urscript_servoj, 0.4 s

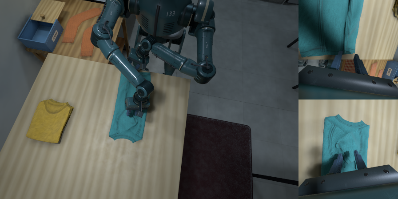R joints 102 -2 -112 64 -95 78 39, 590 3 68, 37 -22 -90, 39 -84 37, 36. L joints 88 14 -91 124 -117 73 121, 329 -88 71, 27 -41 -87, 7 -90 44, 36. Torso joints 262. Base. Camera 774 118 884, -33 -6 -94, -28 96 4
servoj([1.7740, -0.0423, -1.9558, 1.1095, -1.6659, 1.3615, 0.6873]) # right
rq_move(172) # right
servoj([1.5348, 0.2491, -1.5945, 2.1665, -2.0445, 1.2696, 2.1179]) # left
rq_move(172) # left
set_torso([0.262])
set_base([0.000, 0.000, 0.0000])

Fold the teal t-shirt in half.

servoj([1.7895, 0.0655, -1.9154, 1.1835, -1.6560, 1.2841, 0.5868]) # right
servoj([1.5880, 0.4057, -1.5766, 2.1941, -1.9359, 1.2175, 1.8698]) # left
set_torso([0.263])
set_base([0.000, 0.000, 0.0002])
